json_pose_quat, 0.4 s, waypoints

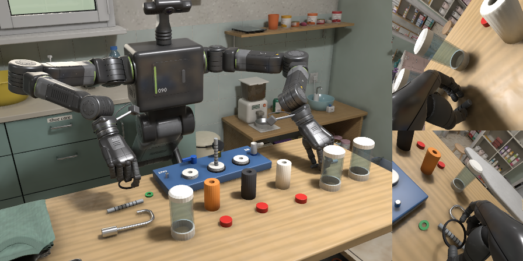R 530 -304 64, 0 0 -100, 97 24 0, 32, tips 16 15 110, 15 79 111, 6 45 65, -10 42 58, -22 41 52. L 615 288 18, 0 26 -97, -100 0 0, 21, tips 15 -29 124, 24 -65 125, 6 -65 125, -10 -40 64, -22 -40 57. Camera 1400 -473 576, -85 37 -39, 41 91 -3
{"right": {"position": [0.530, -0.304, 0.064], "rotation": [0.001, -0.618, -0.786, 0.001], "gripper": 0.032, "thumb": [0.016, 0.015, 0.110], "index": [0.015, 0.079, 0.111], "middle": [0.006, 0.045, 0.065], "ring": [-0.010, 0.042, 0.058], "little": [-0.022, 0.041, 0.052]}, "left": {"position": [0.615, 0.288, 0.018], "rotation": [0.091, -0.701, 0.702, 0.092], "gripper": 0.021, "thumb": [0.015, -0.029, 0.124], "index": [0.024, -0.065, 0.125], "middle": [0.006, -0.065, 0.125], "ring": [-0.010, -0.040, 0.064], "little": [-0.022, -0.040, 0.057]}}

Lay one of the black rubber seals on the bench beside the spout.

{"right": {"position": [0.543, -0.407, 0.050], "rotation": [0.000, -0.669, -0.744, 0.001], "gripper": 0.017, "thumb": [0.016, 0.018, 0.110], "index": [0.016, 0.076, 0.111], "ring": [-0.010, 0.041, 0.058], "little": [-0.021, 0.040, 0.053]}, "left": {"position": [0.615, 0.287, 0.018], "gripper": 0.020, "index": [0.023, -0.065, 0.126], "middle": [0.006, -0.064, 0.125], "ring": [-0.010, -0.040, 0.066], "little": [-0.021, -0.039, 0.060]}}
